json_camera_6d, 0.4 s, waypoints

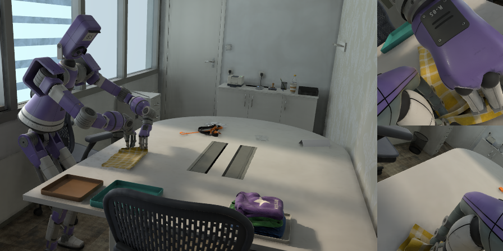R -376 132 2376, -6 96 27, 17 -26 95, 0, tips 15 39 126, 22 51 126, 4 49 126, -13 47 122. L -287 132 2362, -5 96 27, 12 -26 96, 0, tips 16 -41 122, 21 -56 125, 4 -56 124, -12 -53 122. Base. Camera 782, 6 -96 -26
{"right": {"position": [-0.376, 0.132, 2.376], "rotation": [-0.984, -0.099, 0.149, 0.170, -0.255, 0.952], "gripper": 0.000, "thumb": [0.015, 0.039, 0.126], "index": [0.022, 0.051, 0.126], "middle": [0.004, 0.049, 0.126], "ring": [-0.013, 0.047, 0.122]}, "left": {"position": [-0.287, 0.132, 2.362], "rotation": [-0.992, -0.083, 0.099, 0.117, -0.261, 0.958], "gripper": 0.000, "thumb": [0.016, -0.041, 0.122], "index": [0.021, -0.056, 0.125], "middle": [0.004, -0.056, 0.124], "ring": [-0.012, -0.053, 0.122]}, "base": [0.000, 0.000, 0.000]}

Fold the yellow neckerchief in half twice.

{"right": {"position": [-0.377, 0.111, 2.360], "rotation": [-0.987, -0.092, 0.133, 0.155, -0.302, 0.940], "gripper": 0.000, "thumb": [0.016, 0.058, 0.118], "index": [0.020, 0.040, 0.121], "middle": [0.004, 0.043, 0.123], "ring": [-0.013, 0.047, 0.122]}, "left": {"position": [-0.287, 0.114, 2.347], "rotation": [-0.992, -0.079, 0.099, 0.118, -0.292, 0.949], "gripper": 0.000, "thumb": [0.016, -0.049, 0.119], "index": [0.020, -0.051, 0.123], "middle": [0.004, -0.054, 0.123], "ring": [-0.012, -0.053, 0.122]}, "base": [0.000, 0.000, 0.000]}
